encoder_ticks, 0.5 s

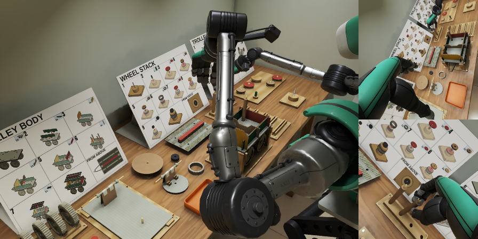R joints 73 19 -50 50 67 -55 -18, 719 -115 95, 6 10 -99, 82 56 11, 10, tips 15 34 124, 24 60 125, 7 58 125, -10 40 66, -21 39 59. L joints 107 95 -48 123 117 -95 9, 321 310 414, 0 0 -100, -87 50 0, 96, tips 15 12 123, 21 -106 124, 4 -106 125, -13 -107 122, -28 -104 102. Torso joints 233. Base. Camera -204 829 812, 66 -51 -55, -61 -79 1
2877,2268,1484,2619,2806,1418,1848,10,15,34,124,24,60,125,7,58,125,-10,40,66,-21,39,59,3265,3124,1506,3452,3378,969,2147,96,15,12,123,21,-106,124,4,-106,125,-13,-107,122,-28,-104,102,233,0,0,2048

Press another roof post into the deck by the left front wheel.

2896,2281,1456,2631,2828,1415,1864,5,15,37,124,23,57,125,6,53,125,-10,40,66,-21,39,59,3265,3124,1506,3453,3379,970,2147,96,15,12,123,21,-106,124,4,-106,125,-13,-107,122,-28,-104,102,233,0,0,2048
